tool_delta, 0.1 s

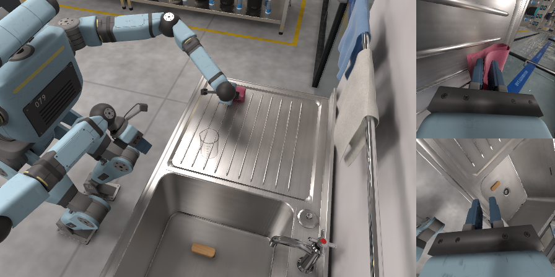R -211 796 634, 61 79 -7, 57 -50 -65, 17. L 98 906 1024, 14 69 71, 24 -72 66, 14. Camera 1831, 0 76 65, 100 0 0

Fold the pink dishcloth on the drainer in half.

R500500500500500500500 L499492490500500500500
